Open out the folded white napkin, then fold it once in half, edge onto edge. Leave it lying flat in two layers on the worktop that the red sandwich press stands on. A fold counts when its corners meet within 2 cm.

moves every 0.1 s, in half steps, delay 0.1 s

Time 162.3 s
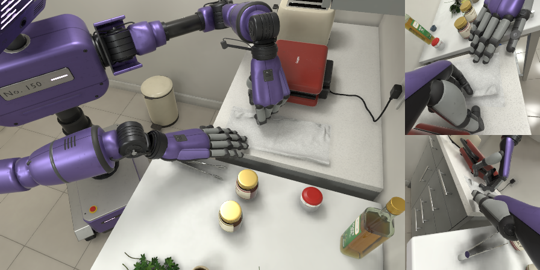C551 R482724393520598497589483543052t597682631i547751669m508769678r469754670l430715649e322660351 L539708447496596526483473595022t529452696i529383698m511424630r483430615l463432604e509668571

L495498528
hold
hold
hold
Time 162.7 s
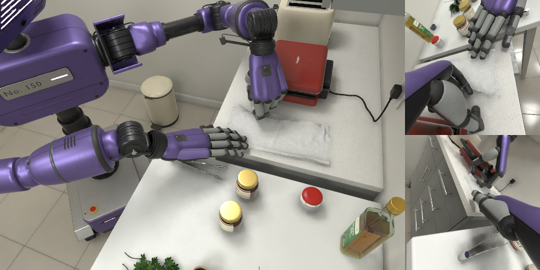C551 R482724394520598497589483543052t597682631i547751669m508768678r469754670l430715649e322660351 L538708452496596526483474595022t529452696i529383698m511424630r483430615l463432604e507672574

hold
hold
hold
L499496503
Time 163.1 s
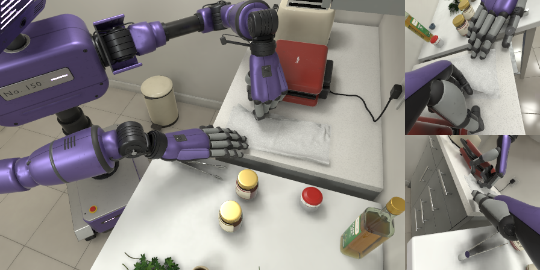C551 R482724393520598496589483543052t597682631i547751669m508768678r469754670l430715649e322660351 L538708452495596527483473595022t529452696i529383698m511424630r483430615l463432604e508671574

hold
L498496501
hold
hold
